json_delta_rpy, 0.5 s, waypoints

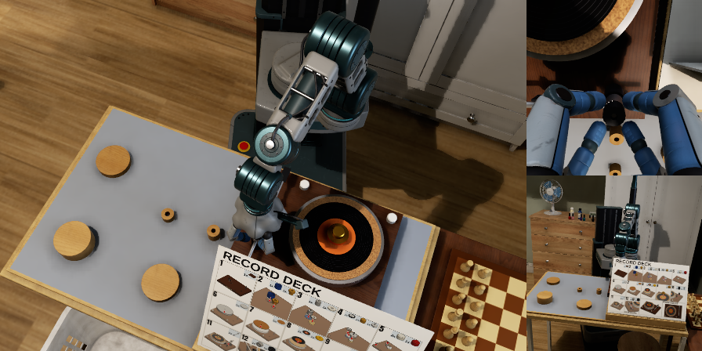R 510 -73 892, 1 0 -100, 46 -89 1, 35, tips 0 -27 157, 27 0 157, 0 27 157, -28 0 157. Base. Camera 950 -46 2053, -45 -2 -89, -7 100 1

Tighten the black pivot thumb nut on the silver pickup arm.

{"arm": {"position": {"x": 0.0, "y": 0.9, "z": 0.5}, "rotation": {"roll": 0.0, "pitch": 0.1, "yaw": 62.4}, "thumb": {"thumb_x": 0.0, "thumb_y": 0.1, "thumb_z": 0.0}, "index": {"index_x": -0.2, "index_y": 0.0, "index_z": -0.1}, "middle": {"middle_x": 0.0, "middle_y": 0.1, "middle_z": 0.0}, "ring": {"ring_x": 0.3, "ring_y": 0.0, "ring_z": -0.1}}, "base": {"forward": 0.1, "left": 0.0, "turn_left": 0.0}}
